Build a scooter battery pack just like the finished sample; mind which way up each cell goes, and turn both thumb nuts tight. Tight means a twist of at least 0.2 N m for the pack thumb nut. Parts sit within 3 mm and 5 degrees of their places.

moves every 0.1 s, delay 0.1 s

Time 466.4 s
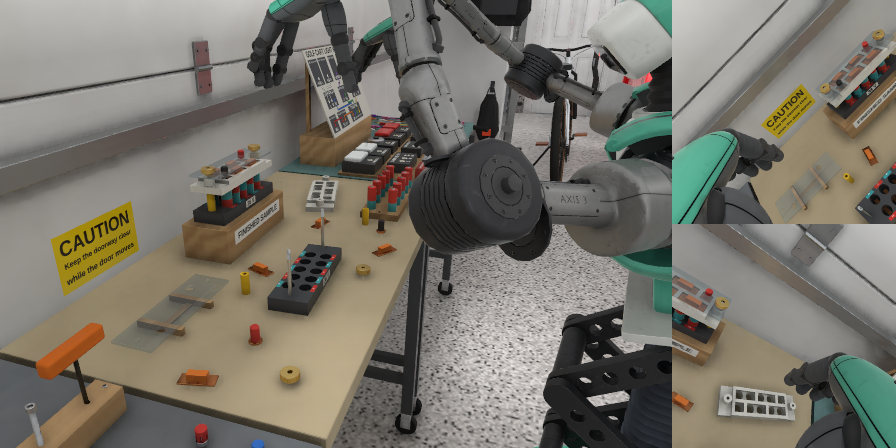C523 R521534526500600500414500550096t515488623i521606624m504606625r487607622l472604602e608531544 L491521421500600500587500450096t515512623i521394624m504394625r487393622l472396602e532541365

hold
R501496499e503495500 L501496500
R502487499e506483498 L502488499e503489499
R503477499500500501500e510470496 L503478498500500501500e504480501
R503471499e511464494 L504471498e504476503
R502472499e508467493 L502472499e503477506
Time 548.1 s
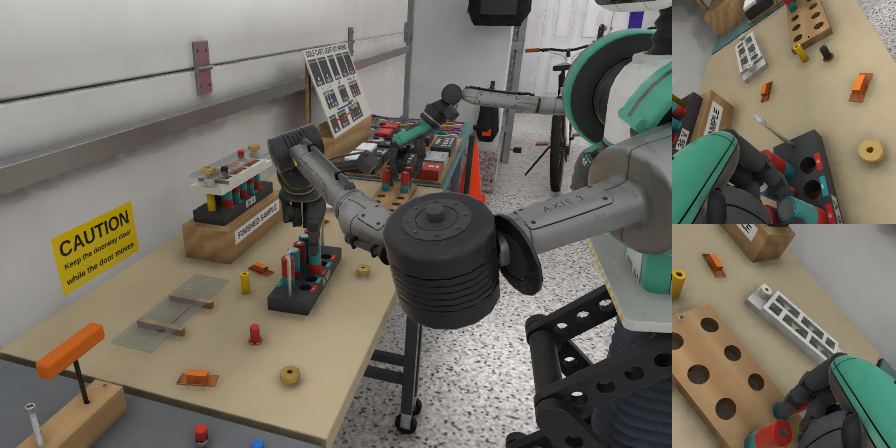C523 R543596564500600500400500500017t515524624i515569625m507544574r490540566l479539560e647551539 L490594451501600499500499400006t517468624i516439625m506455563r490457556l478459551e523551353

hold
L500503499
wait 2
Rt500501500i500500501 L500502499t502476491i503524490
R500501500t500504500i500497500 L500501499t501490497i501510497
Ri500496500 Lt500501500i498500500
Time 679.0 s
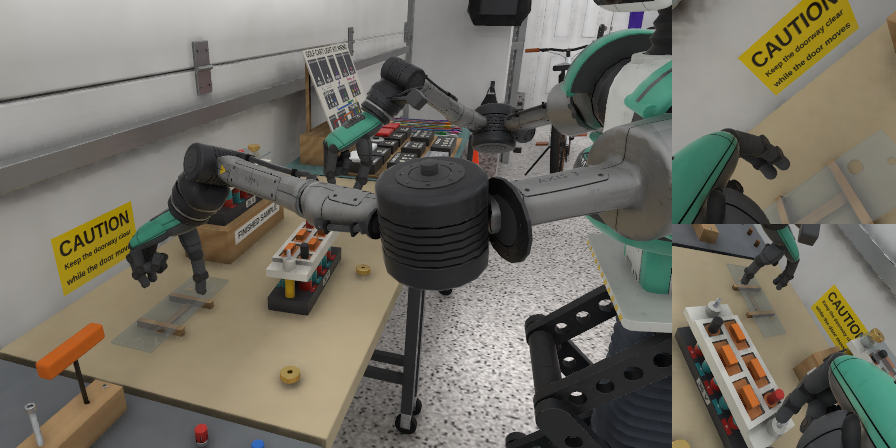C523 R505574474499600498404498471012t515528624i515566626m506544572r490540564l478539559e587560531 L437596423501600499595499468078t515500624i524407626m506407625r490459566l479461559e521543354

R525493548501509499500
R525493548501508498500
R524493549500509499500
R523494546500508499500
R520495538501507499500
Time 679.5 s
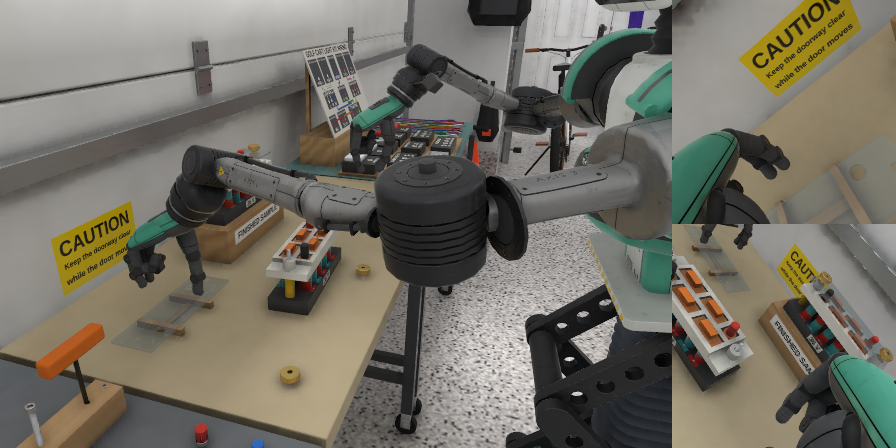C523 R517571498499600499401499487012t515528624i515566626m506544574r490540566l478539560e608552542 L436596423500600500595500468078t515500624i524407626m506407625r490459566l479461559e521543356

R515496527501505499500
R508497514
R502498505
hold
hold
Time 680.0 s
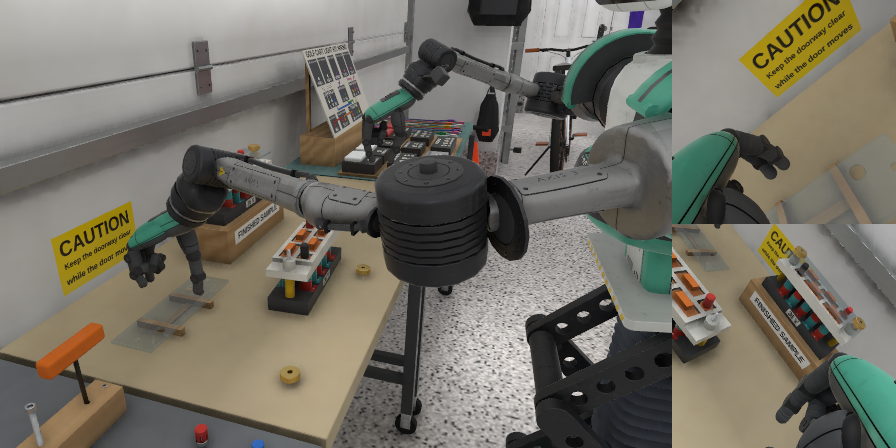C523 R522569507500600500400500492012t515528624i515566626m506544574r490540566l478539560e620544546 L436596423500600500595500468078t515500624i524407626m506407625r490459566l479461559e521543356

hold
Rt500499500i500502500m500500501
Rt499491502i500512502m499501510
R500500500t499477502i502525502m498514535
Rt500468500i506533499m497543548
Rt501470497i505526497m499557539
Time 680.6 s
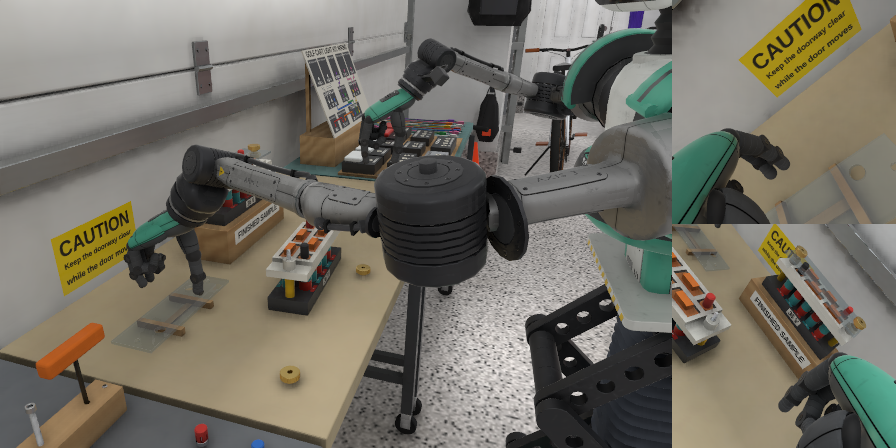C523 R522569507500600500400500492050t514507627i517589628m505556609r490540566l478539560e620545546 L436596423500600500595500468078t515500624i524407626m506407625r490459566l479461559e521543356

Rt501480497i506516497m502543517
Ri504507498m503524501
Rm502511499
hold
hold
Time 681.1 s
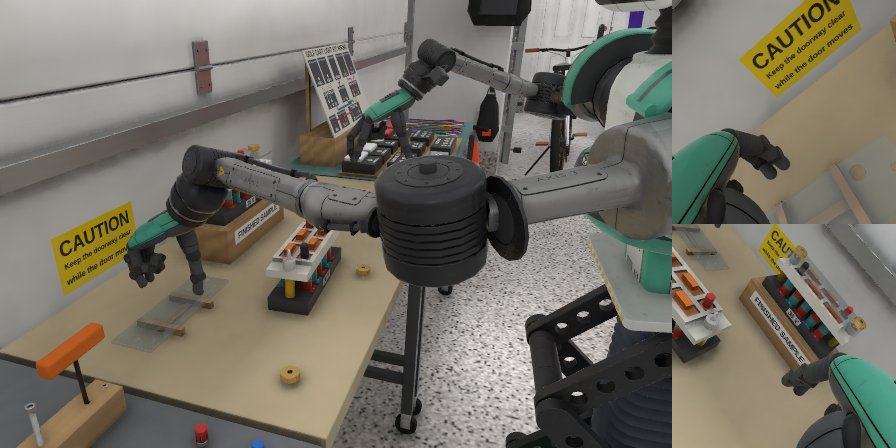C523 R522569507500600500400500492096t515488623i523603625m506605625r490540566l478539560e620545546 L436596423500600500595500468078t515500624i524407626m506407625r490459566l479461559e521543356

L500505500
L500512501
L500520501501500500500
L500523501
L500521500
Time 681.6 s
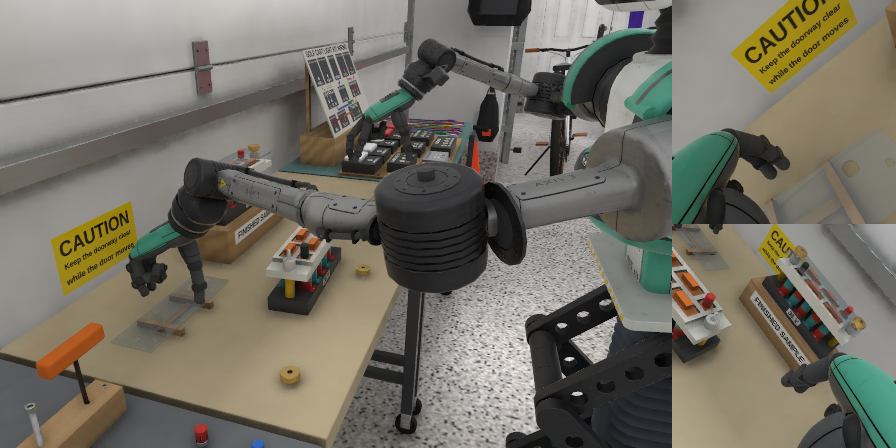C523 R522569507500600500400500492096t515488623i524603625m506606625r490540566l478539560e620545546 L436602424500600500595500468078t515500624i524407626m506407625r490459566l479461559e521545357

L500515500
L500507500
hold
hold
hold
hold
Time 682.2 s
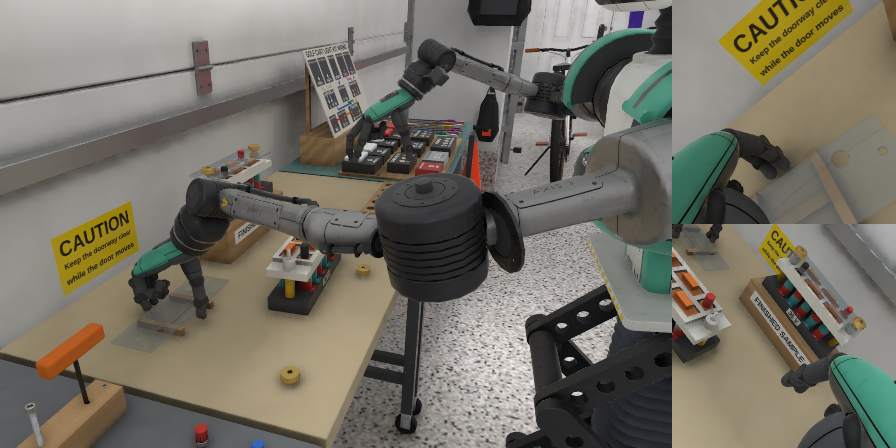C523 R522569507500600500400500492096t515488623i524603625m506606625r490540566l478539560e620545546 L436607424500600501595500468078t515500624i524407626m506407625r490459566l479461559e522548358

hold
hold
hold
hold
hold
L500500500
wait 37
Li500499500
Lt500495500i500504500m500505500
L501501499
Lt500495500m500505500
Lt500495500i500504500m500505500
Lt500495500i500504500m500505500
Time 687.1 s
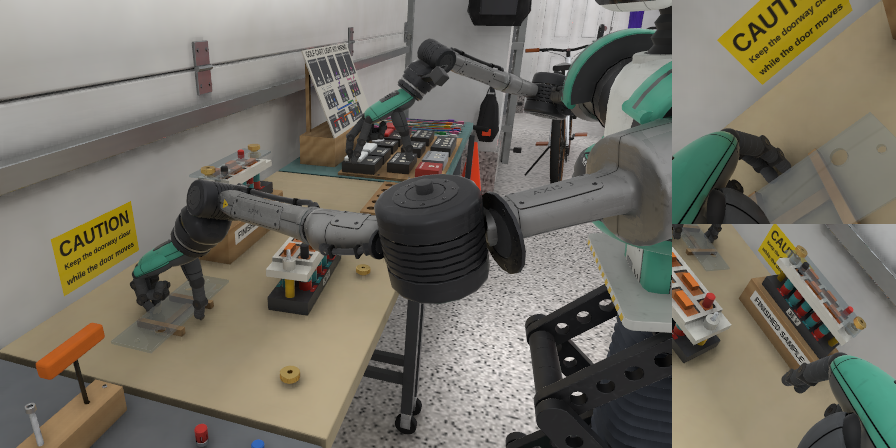C523 R522569507500600500400500492096t515488623i524604625m506606625r490540566l478539560e620545546 L436607424500600501595500468068t515494624i524411626m506412626r490459566l479461559e522548358

Li500504500m500501500
Lt500501500i500504500
Lt500493500i500502500m500504499
Lt501485500i499505500m500508499r500500497l500500498
Lt501477498i499508500m500510498l501500497
Li499509500r500500497
Li500510500m500511499r500500497l501499497
hold
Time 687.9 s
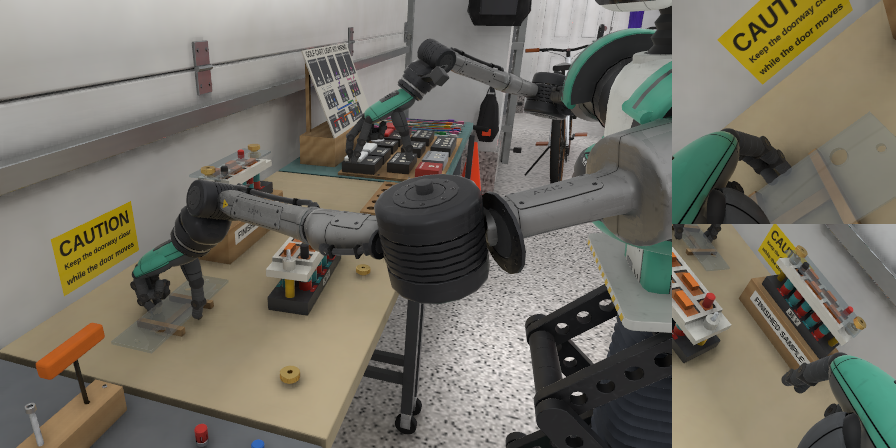C523 R522569507500600500400500492096t515488623i524604625m506606625r490540566l478539560e620545546 L436607423500600501595500468063t515491625i523413626m506414625r490460563l479461557e522548358

Lr500500497l500500498
L500498500m500512498r500500497l500500498
L500495500
L500486500r500499497l500499498
L502478501
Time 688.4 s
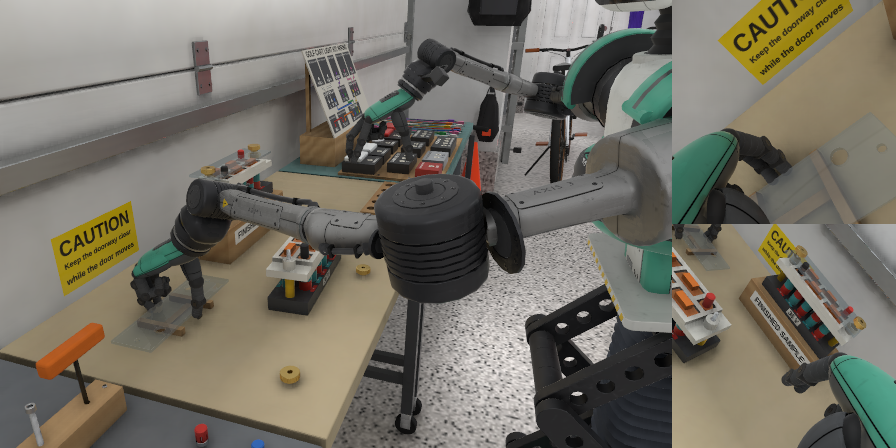C523 R522569507500600500400500492096t515488623i524604625m506606625r490540566l478539560e620545546 L436607424500600501595500468063t515491624i524414626m507414625r490460559l479460553e522548358

L511470506500499499500
L522468512r500499499l500499499e499485489
L533470519500499500500
L541477522
L545480525500499500500r499499499
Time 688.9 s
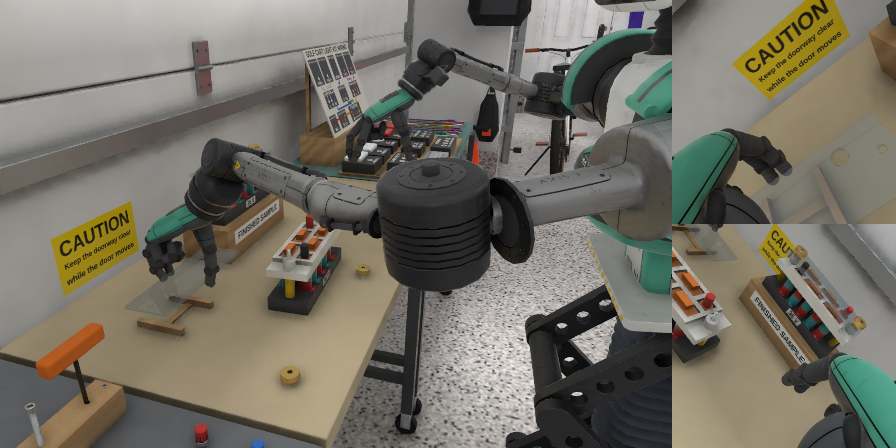C523 R522569507500600500400500492096t515488623i524604625m506606625r490540566l478539560e620545546 L444594428500600501595500469063t515492624i524414626m507414625r490458557l478459551e521542354

L546481525499498499500
L546481526499498499500
L546481527e498492507
L546481527500499500500e497491510
L547482527e497491513
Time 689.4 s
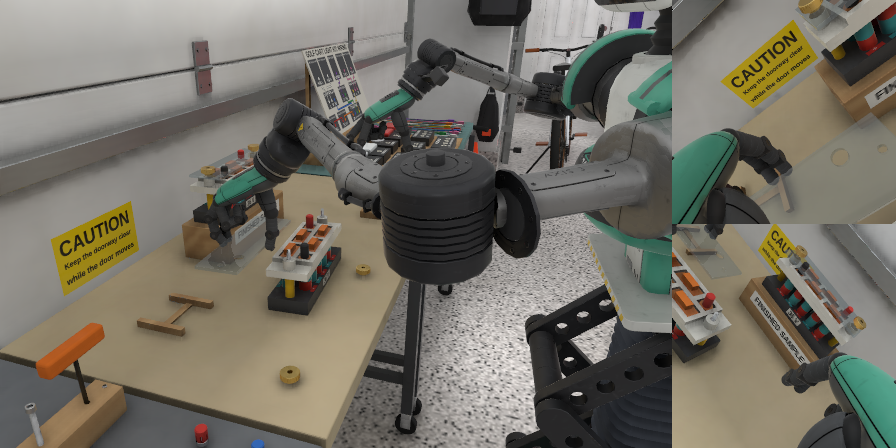C523 R522569507500600500400500492096t515488623i524604625m506606625r490540566l478539560e620545546 L466584440500600500596500472063t515492624i524414626m507414625r490458556l478458551e521540353

L546485526500498499500
L542488524
L529501516
L513512508
L503513501
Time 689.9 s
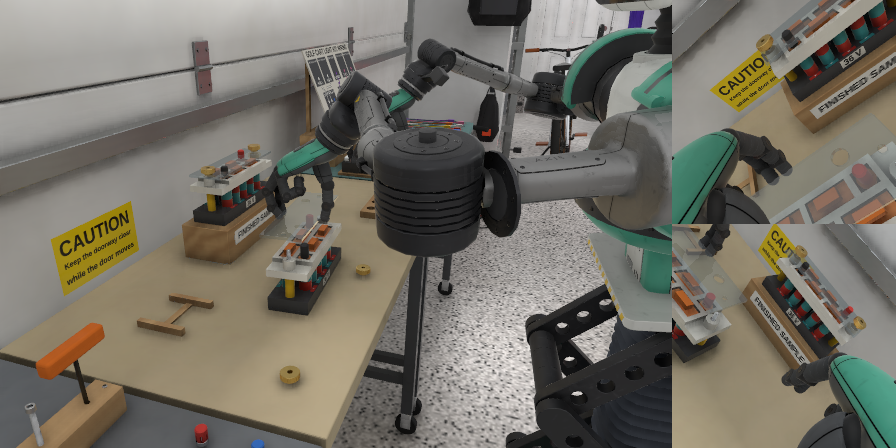C523 R522569507500600500400500492096t515488623i524604625m506606625r490540566l478539560e620544546 L486579452500600500597501474063t515492624i524414626m507414625r490458556l478458551e520537359

hold
hold
hold
hold
L500500500
hold
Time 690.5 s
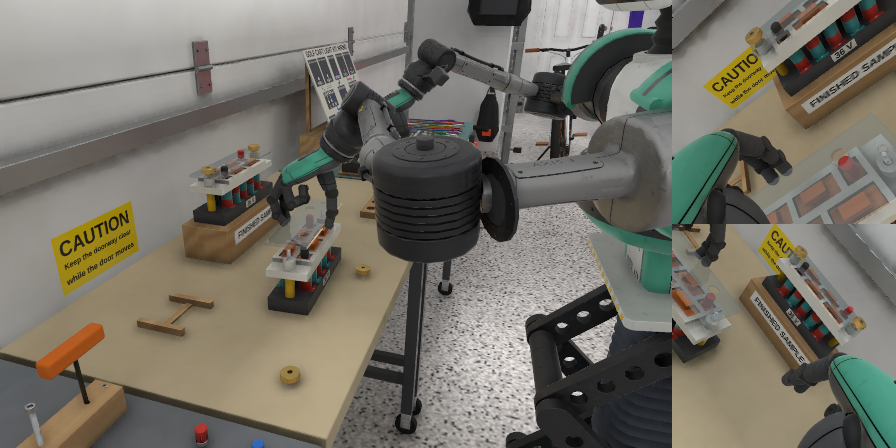C523 R522569507500600500400500492096t515488623i524604625m506606625r490540566l478539560e620544546 L487582452500600500596500474063t515492624i524414626m507414625r490458556l478458551e520539360

L500501499500499500500
L500503499
L500504499
L500504500
L499503500
hold
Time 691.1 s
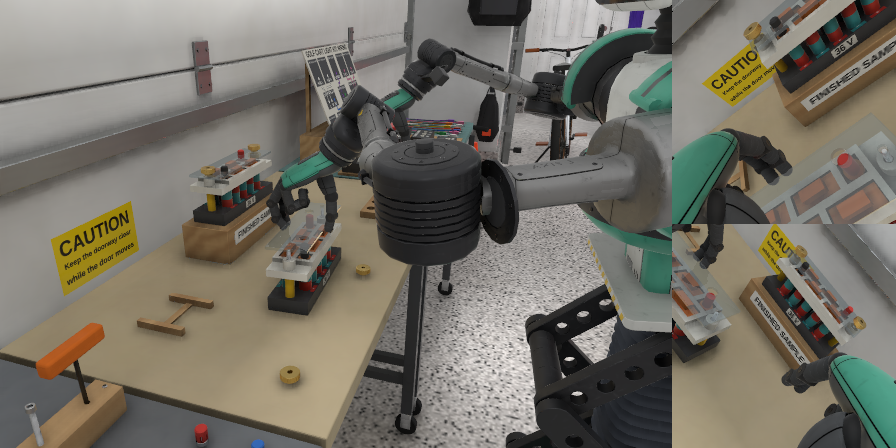C523 R522569507500600500400500492096t515488623i524604625m506606625r490540566l478539560e620544546 L487584452500600500597500475063t515492624i524414626m507414625r490458556l478458551e520540360

L499500499
hold
L501500499
L502500500
L501500501
L500500502
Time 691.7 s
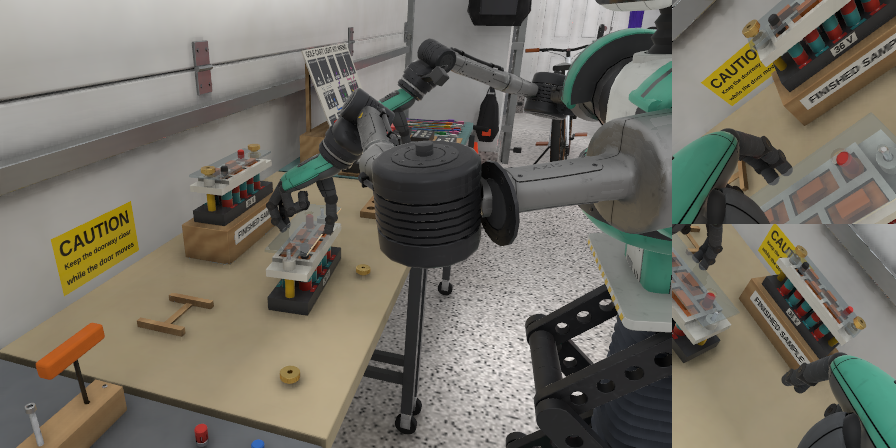C523 R522569507500600500400500492096t515488623i524604625m506606625r490540566l478539560e620544546 L487584452500600500597500475063t515492624i524414626m507414625r490458556l478458551e520540359

L500501501
L500502500
hold
hold
hold
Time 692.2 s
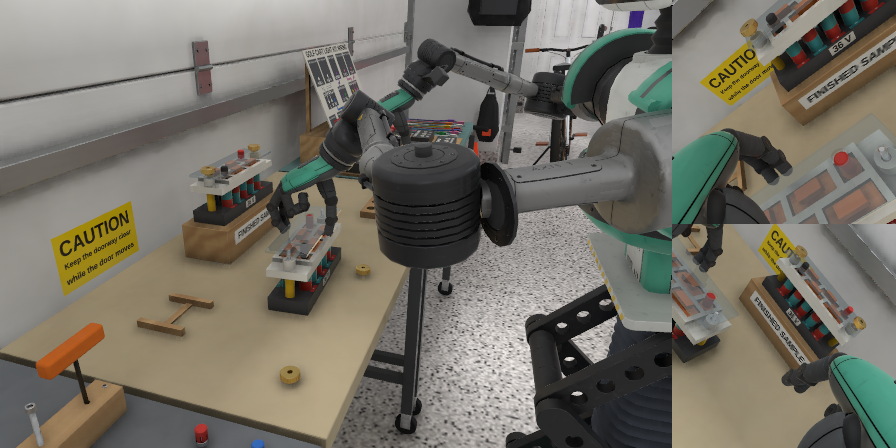C523 R522569507500600500400500492096t515488623i524604625m506606625r490540566l478539560e620545546 L487585452500600500597500475063t515492624i524414626m507414625r490458556l478458551e520541360

hold
L500505499
L500509499t502479498m499511499
L500509499
L500503500
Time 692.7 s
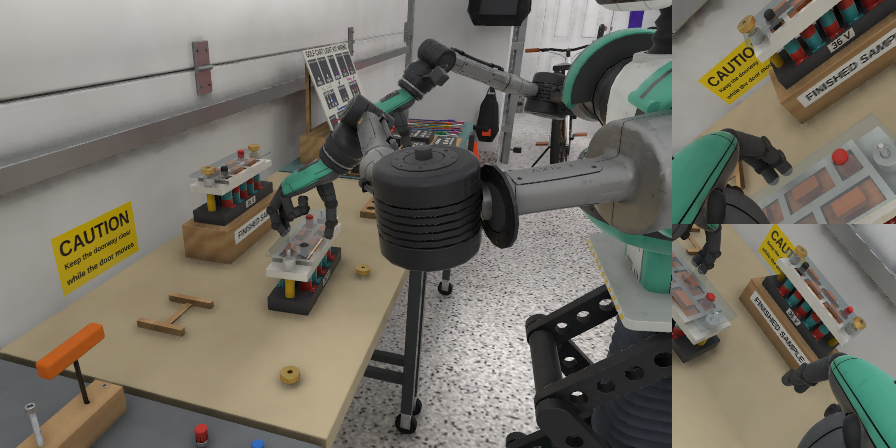C523 R522569507500600500400500492096t515488623i524604625m506606625r490540566l478539560e620545546 L487587452500600500597500475063t515492624i524414626m507414625r490458556l478458551e520541360

hold
hold
hold
R499498494t500508502i500498501m500497500 L500499500t501483499i499508500m500509499
R497499486500501500500t500514502i500492501m500492500 Lt500494500i500503500m500503500
R495509471500502500500t500517501i500489500m500488500 L500498500t500501500i500499500m500499500
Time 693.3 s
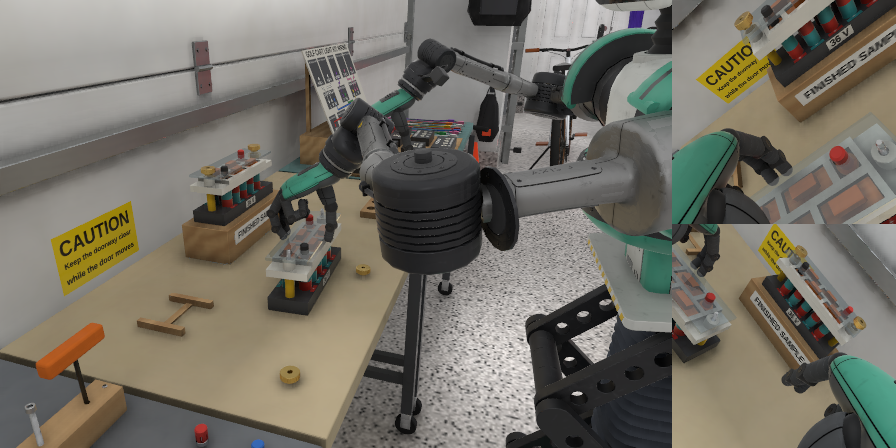C523 R522569507500600500400500492096t515489623i524604625m506606625r490540566l478539560e619545546 L487588452500600500597500474063t515492625i524414626m506414626r490458556l478458551e520542360

R493522458t500513500i500489499m500488500 L500496500t500501500i500499500m500499500
R492531450500502500500t500510499i500491499m500488500e468527488 L500489500t500501500i500498500m500498500e499492499
R491533449500502500500t500512500i500489500m500488500 L501482500t500502500i500498500m500498500
R491532449500503500500t500515500i500486500m500488500 L500478500t500505500i500495500m500495500r500500501l500500501
R491532449t500513500i500487500m500488500 L500479500i500496500r500500503
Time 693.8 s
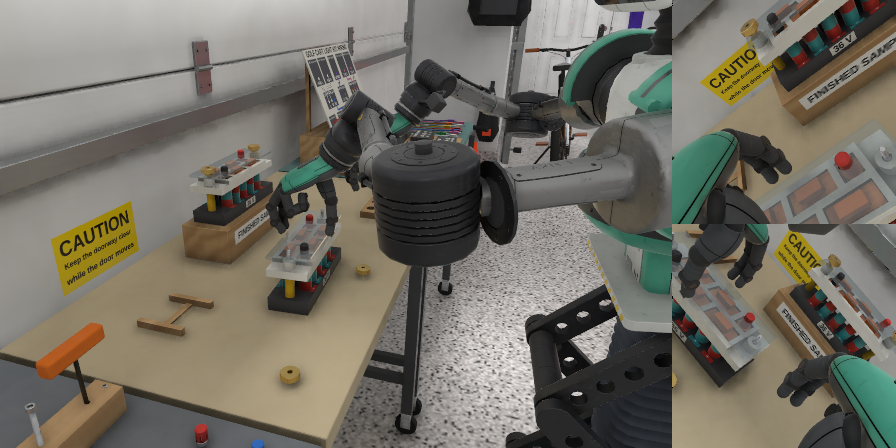C523 R519580487500600500400500495062t515510624i523587625m506587625r490540566l478539560e606556541 L487584452500600500597500475068t515494625i524412626m506412626r490458556l478458551e520539360

R491531449500502501500i500488500m500488500 L500487500r500501503l501502505
R491530451500502501500t500501500i500496500m500495500 Lr500502507l500501503
R493526459500502500500t500501500i500496500m500495500 Ll501503504
R495519470500502500500i500499500m500499500 Lr500500504l501502503
R497511484t500507499i500496500m500496499r500500499l501500498 L500499500r500500502l501501503
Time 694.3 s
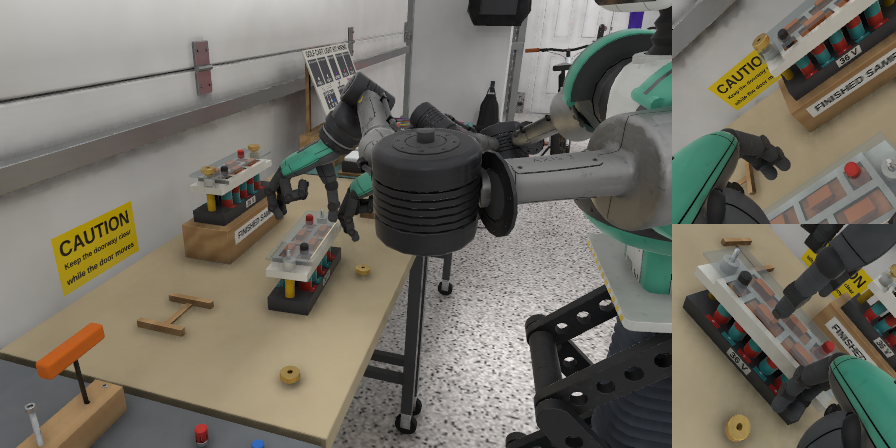C523 R514595463500600500400500499036t515522624i523572625m506574625r490540566l478539560e591570527 L487579452500600500597500475076t515499625i524408626m506407626r490460563l478460555e520537360

Rt499500500i501500500m500499500r500500501l501500500 Lr500500502
Rt500507499i500496499m500496499r500500499l501500499
R501499501t500498500i500501500m500500501r500500501l500500501 Ll500500501
hold
R500502501t500496501 L500497496t500495500i500504500m500505500
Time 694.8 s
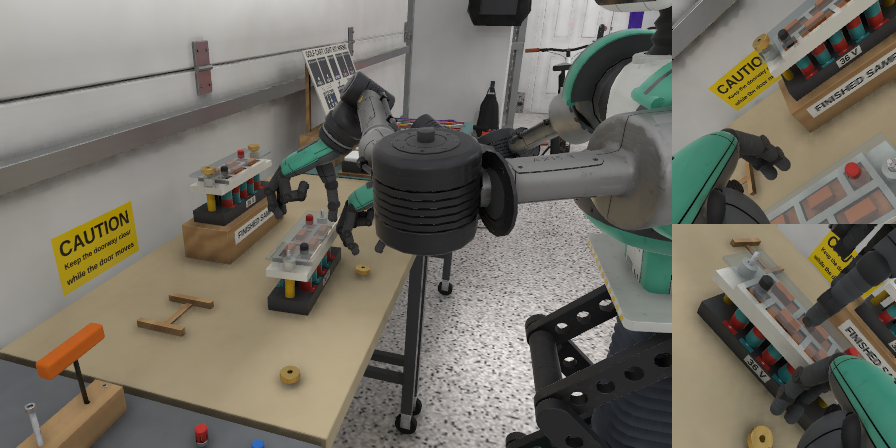C523 R514598459500600500400500500027t515527624i524568625m506569625r490540565l479539559e589572524 L487578452500600500597500475077t515499625i524408626m506407626r490460566l479461559e520537360

R498508501 L500493491501502500500t500489500i500510500m500511500
R497516502 L500494478501505500500t500489500i500510500m500512500
R496521503 L499501462500509500500t500489500i500510500m500512500
R497522503 L498508448499511500500t500490500i500511500m500513500e515502443
R499519501 L498511443500513500500t500490500i500511500m500506500e522501439
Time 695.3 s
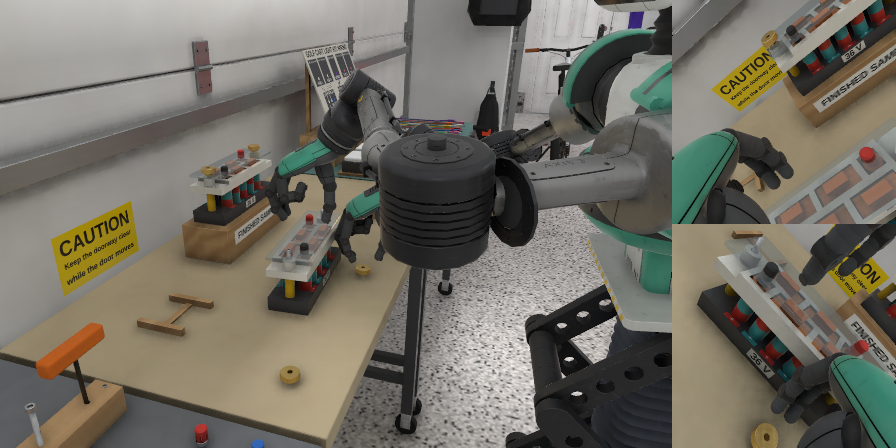C523 R513603460500600500400500500032t515523624i524570625m506570626r490540566l479539560e590574524 L487577444500600501595500468054t515488625i524418626m506420626r490460566l478462559e521538351

R499513500m500501500 L499511443500513500500t500492500i500506500m500506500e527500440
R500505500500499500500 L499510444500513500500t500497500i500504500e532500443
L499510445500513499500t500500499m500502499e534499450
L499509444500513499500t500496499i499504499m500504499r500500499l501499500e538496453
L499509444500513500500t500499500i500501500m500500499r500500501
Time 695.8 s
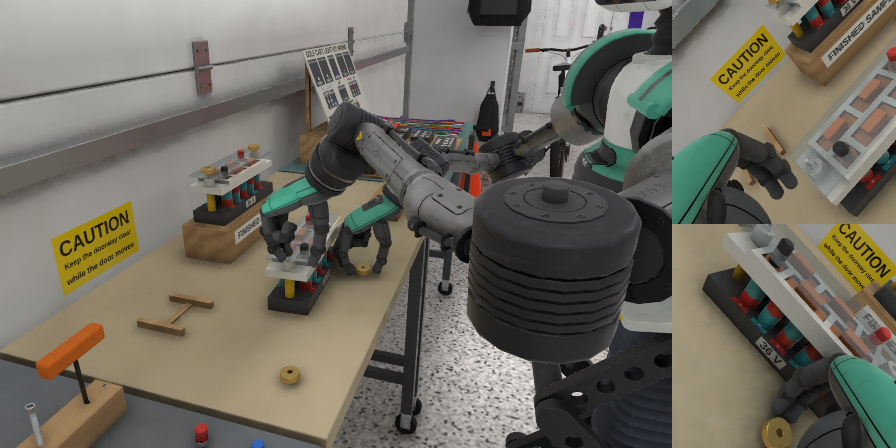C523 R512609460500600500400500499032t515523625i524570625m506571626r490540566l479539560e592575524 L486583416500600501586501448034t515478624i524429626m506429626r490460566l478462559e535538322

L499510443500512500500l500500501
L499514447499512500500r500500501
R500500500 L499521453499510500500i500499500
L499526467500508500500m500500501
L500528483500504499500
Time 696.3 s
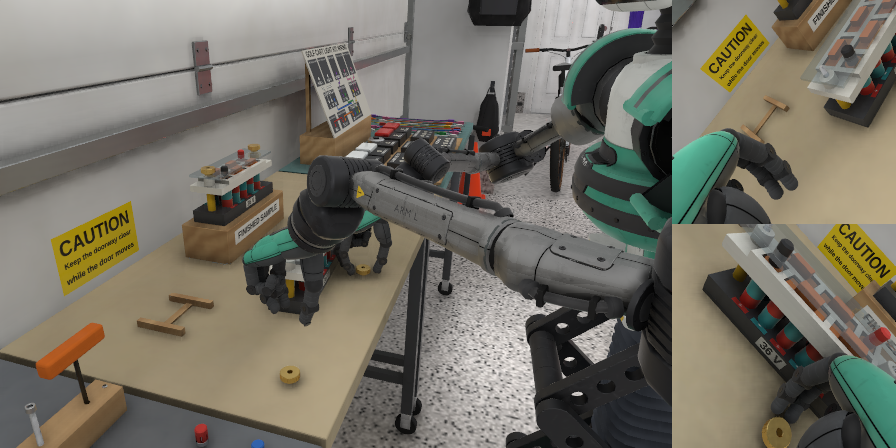C523 R512608460500600500400500499032t515523625i524570625m506571626r490540566l479539560e592575524 L485589389499600500573501432032t515477624i524430626m506430625r490460566l478461560e554535305

L500522495
hold
hold
hold
hold
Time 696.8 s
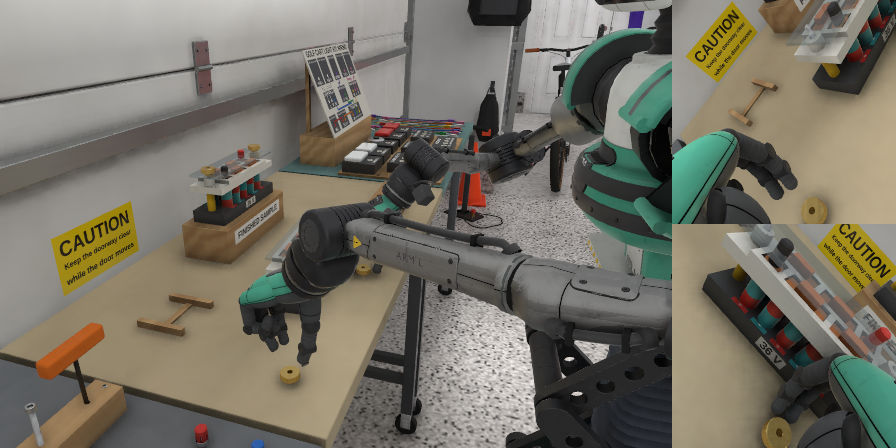C523 R512609460500600500400500499032t515523625i524570625m506571626r490540566l479539560e592575524 L485598385500600500571500429033t515477624i524430626m506430626r490460566l478461560e556536304

Rt500504500i500498500m500497500
R500501499t500506500i500496500m500494500
Ri500496500
R500501500t500505500i500496500m500494500
Rt500506500i500496500m500494500
Ri500496500m500497499
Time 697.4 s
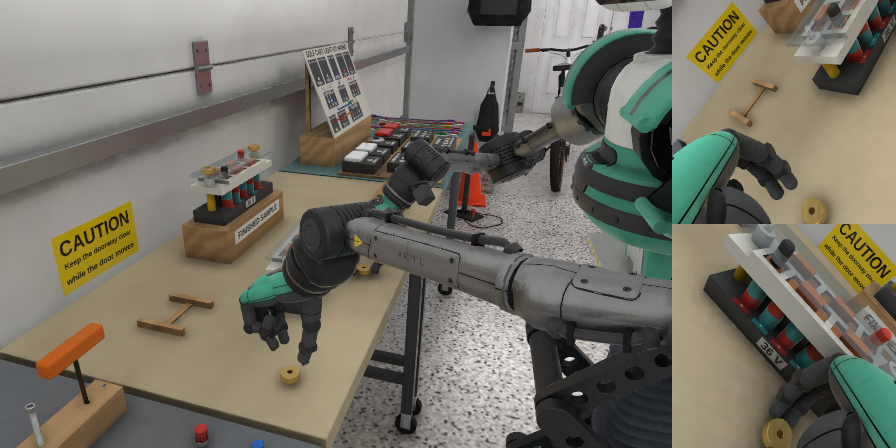C523 R512609460500600500400500499023t515527625i524566625m506564626r490540566l479539560e592575524 L485598385500600500571500429033t515477624i524430626m506430626r490460566l478461560e556536304

Rt500501499i500495500m500500499
Ri500495500
Rt500506498i500500499m500497499
R500499500t501512498i499499499m500495499r500500499l500500499 L500500500
R500491500t501516496i499497498m500494498r500500497l501500497
